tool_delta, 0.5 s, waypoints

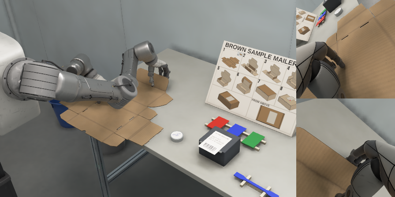R -33 1004 1608, -7 99 -8, 64 10 76, 55, tips 13 14 134, 24 83 135, 6 87 135, -11 87 131. L -277 1028 1468, 4 100 6, -89 1 45, 55, tips 11 -1 133, 16 -98 135, 7 -47 74, -11 -45 65. Base. Camera 1846, -4 57 82, 100 8 0

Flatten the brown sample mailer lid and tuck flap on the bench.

R501499508500500500478t502511500i500496500m500485500r500485500 L501501508499501500485t500495500i500502500m500500502r500500501 B500500500
